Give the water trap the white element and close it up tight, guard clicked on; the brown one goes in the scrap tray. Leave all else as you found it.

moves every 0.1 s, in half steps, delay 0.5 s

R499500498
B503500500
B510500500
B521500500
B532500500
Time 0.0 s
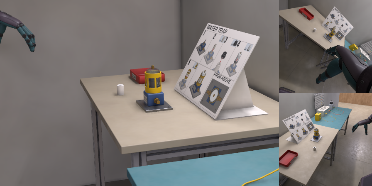C515 R391562637500600500597500526096t515488623i521606624m504606625r487607622l472604602e286492593

B542500500
B550500500
B556500500
R502500499 B561500500
B565500500
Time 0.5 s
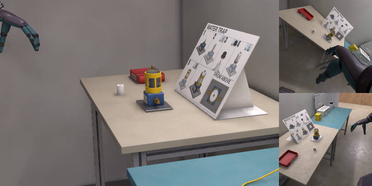C515 R397561639500600500597500526096t515488623i521606624m504606625r487607622l472604602e290492594

B568500500
B568500500
B567500500
B564500499
B559500499
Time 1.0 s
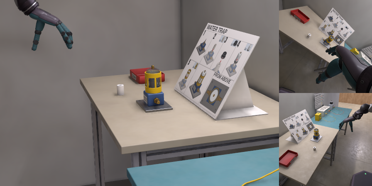C515 R425562646500600500597500526096t515488623i521606624m504606625r487607622l472604602e317492601

B552500500
B545500500
B536500500
B527500500
B516500500
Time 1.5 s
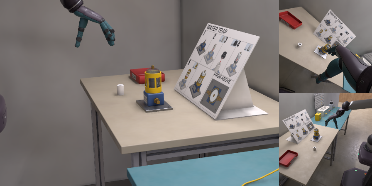C515 R461562656500600500597500525096t515488623i521606624m504606625r487607622l472604602e352492610

hold
hold
hold
hold
hold
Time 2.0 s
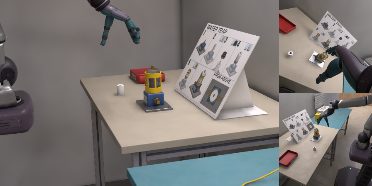C515 R480562661500600500597500525096t515488623i521606624m504606625r487607622l472604602e373492616

hold
hold
hold
Rr500498500
Ri501500500m501500500r500475500l501490505
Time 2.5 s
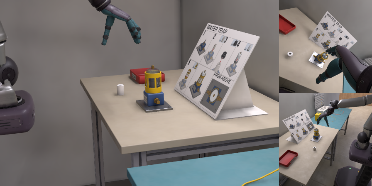C515 R480562661500600500597500525096t515488623i521606624m504606625r487607622l472604602e375492616

Ri502500500m502500500r501445484l504460505
Rr502440459l507437484
Ri502500500r503460446l506447458
Rr501486460l503474456
Rr501498482l501496471
hold
R501500497500502500500r500500498
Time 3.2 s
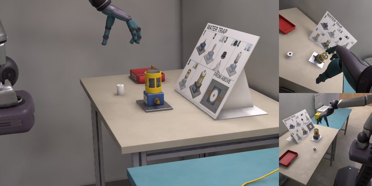C515 R480562661500600500597500525096t515488623i522605624m505606625r488566616l474579610e375492616

R512504498500508500500r500500499l500500498
R524508495500516500500
R537514495500524500500
R547516493500530500500
R553518493500534500500
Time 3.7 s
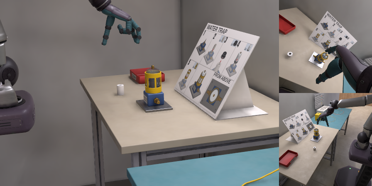C515 R480562661500600500597500525096t515488623i524605624m506606625r490540567l479539561e375492616

R557518491500536500500
R560520490499538498500
R562522489499540498500
R560524490499540498500
R555528492500540500500
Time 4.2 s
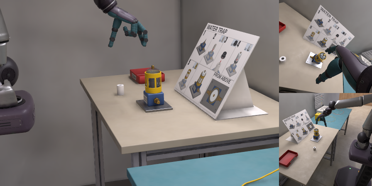C515 R488564660500600500600500510096t515488623i524605624m506606625r490540566l478539560e380491621

R545538496500534500500
R535546497500528500500
R525550499499518498500
R515542501501512497500
R506526500
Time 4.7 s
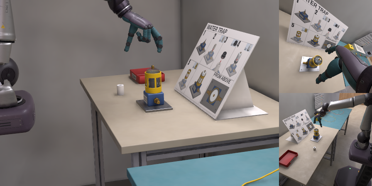C515 R501569658500600500598500480096t515488623i524605624m506606625r490540566l478539560e392492632

R502512499
R499502498
hold
hold
hold
